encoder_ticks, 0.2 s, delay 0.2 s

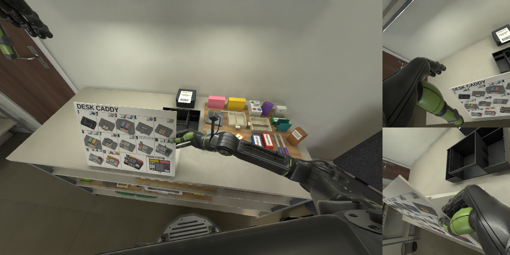R joints 32 41 -58 118 39 -32 120, 426 25 160, -2 99 -14, 87 -5 -50, 0, tips 15 38 124, 22 51 125, 3 51 125, -13 49 122, -28 49 109. L joints 104 48 -48 94 75 -115 37, 467 284 513, 0 0 -100, -100 0 0, 96, tips 15 12 123, 21 -106 124, 4 -106 125, -13 -107 122, -28 -104 102. Torso joints 452. Base. Head -8 50. Camera 99 -10 616, 63 -9 -77, -14 -99 0
2408,2518,1384,3393,2491,1689,3417,0,15,38,124,22,51,125,3,51,125,-13,49,122,-28,49,109,3235,2593,1505,3119,2906,737,2472,96,15,12,123,21,-106,124,4,-106,125,-13,-107,122,-28,-104,102,452,0,0,2048,1957,2617

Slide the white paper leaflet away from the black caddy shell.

2410,2485,1385,3380,2475,1671,3422,0,17,59,116,20,39,120,4,46,123,-12,46,120,-28,49,109,3235,2593,1505,3119,2906,737,2473,96,15,12,123,21,-106,124,4,-106,125,-13,-107,122,-28,-104,102,452,0,0,2048,1958,2616
